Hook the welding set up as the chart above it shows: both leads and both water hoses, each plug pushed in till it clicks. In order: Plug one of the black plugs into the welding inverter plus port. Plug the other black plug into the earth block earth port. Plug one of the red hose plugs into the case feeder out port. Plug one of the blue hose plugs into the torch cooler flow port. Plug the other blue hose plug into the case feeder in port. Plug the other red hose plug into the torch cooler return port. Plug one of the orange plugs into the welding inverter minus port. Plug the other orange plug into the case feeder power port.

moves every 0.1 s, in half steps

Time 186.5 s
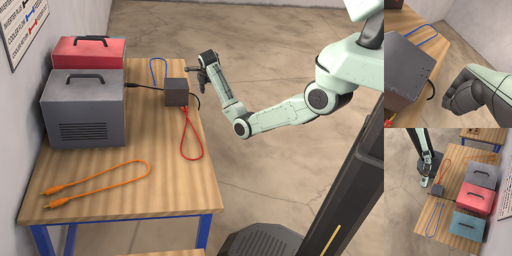C538 R530713607510600500500500600000t519549648i522562650m508554575r487552568e575702521

hold
hold
hold
hold
hold
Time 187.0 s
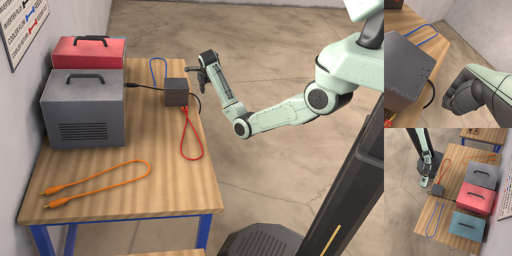C538 R530713607510600500500500600000t519549648i522562650m508554575r487552568e575702521

hold
hold
hold
hold
hold
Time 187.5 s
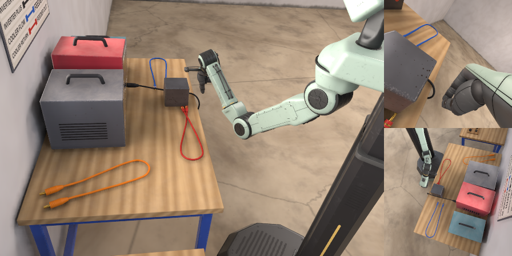C538 R530713607510600500500500600000t519549648i522562650m508554575r487552568e575702521

hold
hold
hold
hold
hold
